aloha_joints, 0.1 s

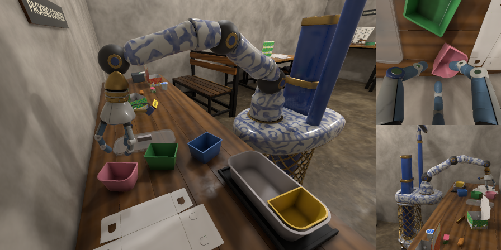R joints -9 50 -10 51 11 68 -59, 711 64 118, 19 5 -98, 50 86 14, 50, tips 0 -33 147, 29 17 147, -28 17 146. Torso joints 441. Base. Camera 663 534 422, -31 -81 -50, -92 39 -6
[-0.159, 0.876, -0.171, 0.891, 0.184, 1.193, -1.027, 0.35, 0.000, -0.033, 0.147, 0.029, 0.017, 0.147, -0.028, 0.017, 0.146, 0.441, 0.000, 0.000, 0.000]

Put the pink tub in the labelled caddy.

[-0.160, 0.887, -0.167, 0.893, 0.184, 1.181, -1.033, 0.29, 0.000, -0.028, 0.147, 0.024, 0.014, 0.147, -0.024, 0.014, 0.146, 0.441, 0.000, 0.000, 0.000]
